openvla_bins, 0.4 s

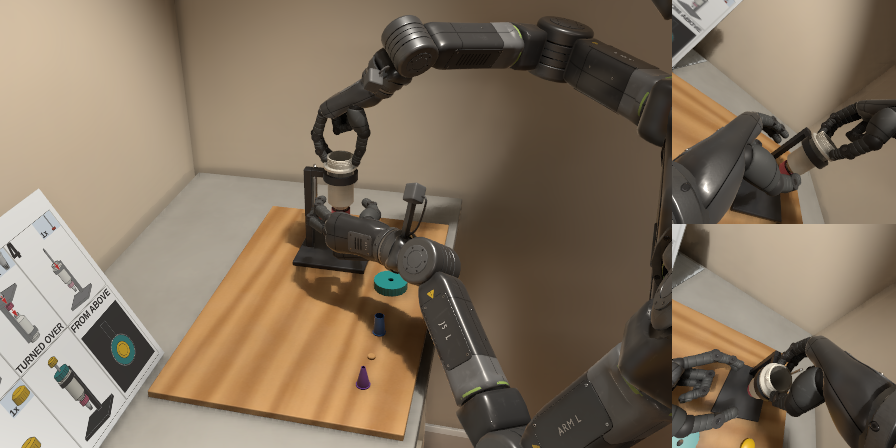R 8 -116 1203, -1 87 49, -91 -21 35, 37, tips 15 20 124, 24 73 125, 6 71 125, -10 43 56, -22 42 51. L 14 -31 1181, -7 -42 91, 100 -5 6, 58, tips 15 -11 124, 24 -83 125, 6 -83 125, -10 -40 66, -21 -39 60. Base. Camera 700, -1 -87 -49

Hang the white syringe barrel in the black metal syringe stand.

128 133 130 128 128 128 58 128 128 128 128 128 128 128 128 128 128 128 128 128 128 128 128 128 128 128 128 128 153 128 128 128 128 128 128 128 128 128 128 128 128 128 128 128 128 128 128
